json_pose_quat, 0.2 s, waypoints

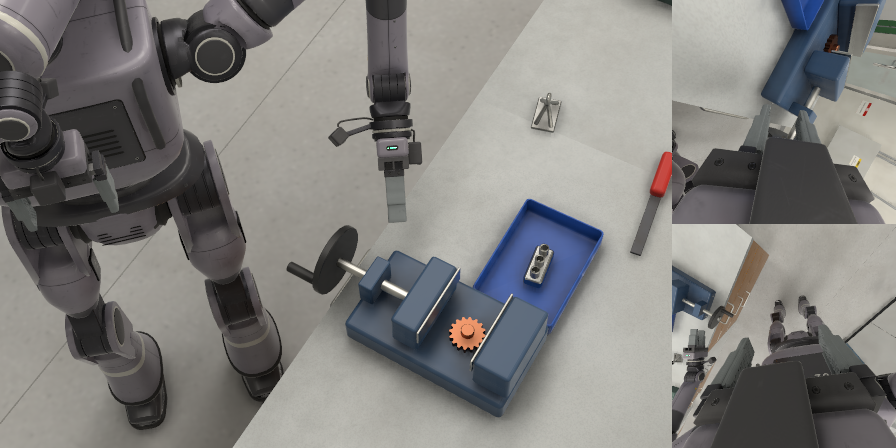R 339 37 444, 0 0 -100, 0 -100 0, 94. L 240 474 92, 79 -15 -59, 58 -12 80, 38. Camera 1112 306 1507, -53 4 -85, 21 97 -9
{"right": {"position": [0.339, 0.037, 0.444], "rotation": [0.001, -1.000, 0.000, 0.000], "gripper": 0.094}, "left": {"position": [0.240, 0.474, 0.092], "rotation": [0.346, 0.692, 0.564, 0.289], "gripper": 0.038}}

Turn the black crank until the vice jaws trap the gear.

{"left": {"position": [0.214, 0.449, 0.069], "rotation": [0.417, 0.663, 0.541, 0.305]}}
